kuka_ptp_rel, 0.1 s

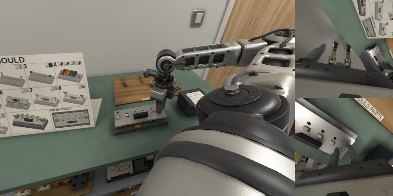R joints 62 106 -69 135 -89 81 25, 253 -385 58, 0 0 -100, 10 -99 0, 30. L joints 129 15 -102 76 -53 98 -120, 434 41 305, 0 0 -100, 0 -100 0, 110. Torso joints 383. Base. Head -53 40. Camera 91 -68 406, 46 -62 -64, -80 -60 0

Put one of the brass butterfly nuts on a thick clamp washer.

R: PTP_REL {A1 0.45, A2 -0.21, A3 1.09, A4 -0.50, A5 0.99, A6 1.22, A7 -0.31}
